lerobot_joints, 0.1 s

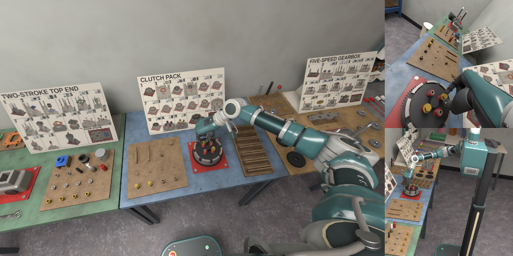R joints 45 50 -62 91 91 -57 -53, 505 -143 907, 0 -1 -100, 20 98 -1, 4, tips 13 33 124, 17 59 127, 7 45 63, -10 43 56, -22 42 51. Torso joints 816. Base. Head -11 53. Camera 127 -18 1529, 59 -11 -80, -19 -98 0
{"j1.pos": 44.7, "j2.pos": 50.0, "j3.pos": -61.7, "j4.pos": 91.0, "j5.pos": 91.0, "j6.pos": -56.9, "j7.pos": -53.4, "grip.pos": 4, "thumb_x.pos": 12.9, "thumb_y.pos": 32.8, "thumb_z.pos": 124.4, "index_x.pos": 16.7, "index_y.pos": 59.4, "index_z.pos": 126.5, "middle_x.pos": 6.6, "middle_y.pos": 44.8, "middle_z.pos": 63.0, "ring_x.pos": -10.2, "ring_y.pos": 43.1, "ring_z.pos": 56.1, "little_x.pos": -21.7, "little_y.pos": 41.8, "little_z.pos": 50.8, "t1.pos": 815.7, "forward.pos": 0.0, "left.pos": 0.0, "turn_left.pos": 0.0, "pan.pos": -11.0, "tilt.pos": 53.0}

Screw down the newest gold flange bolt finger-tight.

{"j1.pos": 45.0, "j2.pos": 50.4, "j3.pos": -61.5, "j4.pos": 91.7, "j5.pos": 91.0, "j6.pos": -57.3, "j7.pos": -52.9, "grip.pos": 10, "thumb_x.pos": 13.9, "thumb_y.pos": 28.8, "thumb_z.pos": 124.4, "index_x.pos": 15.7, "index_y.pos": 65.4, "index_z.pos": 125.5, "middle_x.pos": 6.6, "middle_y.pos": 42.8, "middle_z.pos": 66.0, "ring_x.pos": -10.2, "ring_y.pos": 41.1, "ring_z.pos": 59.1, "little_x.pos": -21.7, "little_y.pos": 40.8, "little_z.pos": 53.8, "t1.pos": 815.7, "forward.pos": 0.0, "left.pos": 0.0, "turn_left.pos": 0.0, "pan.pos": -11.1, "tilt.pos": 52.9}
